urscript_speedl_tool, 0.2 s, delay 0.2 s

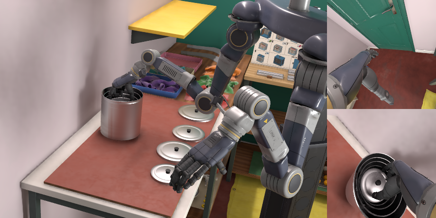R -113 761 1672, 0 100 0, -100 0 0, 51, tips 15 2 125, 15 92 126, 7 43 74, -10 40 66, -21 39 59. L 147 609 906, 0 100 0, 86 0 50, 96, tips 15 29 113, 21 -123 113, 4 -123 114, -13 -124 111, -29 -119 91. Base. Camera 910, 4 42 91, 100 -9 0

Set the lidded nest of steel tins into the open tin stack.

speedl(in_tool([0.000, 0.007, 0.000, 0.00, 0.00, 0.00]), a=5) # right
rq_move(119) # right
set_thumb([0.000, 0.000, 0.000]) # right
set_index([0.000, 0.000, 0.000]) # right
set_middle([0.000, 0.000, 0.000]) # right
set_ring([0.000, 0.000, 0.000]) # right
set_little([0.000, 0.000, 0.000]) # right
speedl(in_tool([0.000, 0.000, 0.000, 0.00, 0.00, 0.00]), a=5) # left
rq_move(0) # left
set_thumb([0.000, 0.000, 0.000]) # left
set_index([0.000, 0.000, 0.000]) # left
set_middle([0.000, 0.000, 0.000]) # left
set_ring([0.000, 0.000, 0.000]) # left
set_little([0.000, 0.000, 0.000]) # left
set_base([0.000, 0.000, 0.00])
